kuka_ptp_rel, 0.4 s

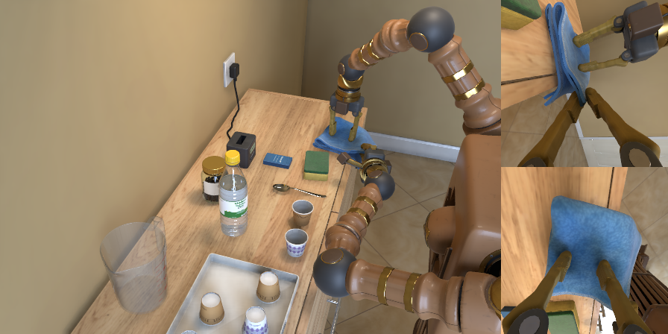R joints 145 -2 -34 106 28 -47 54, 412 -413 32, 0 0 -100, -98 21 0, 44. L joints 71 -10 88 95 7 32 -27, 334 -338 34, 25 -95 -20, 0 -20 98, 5. Torso joints 210. Camera 297 794 789, 25 -76 -60, -95 -32 0

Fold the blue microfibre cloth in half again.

L: PTP_REL {A1 0.55, A2 0.01, A3 -0.19, A4 0.04, A5 0.80, A6 0.13, A7 0.03}
L: GRIP(7.9)
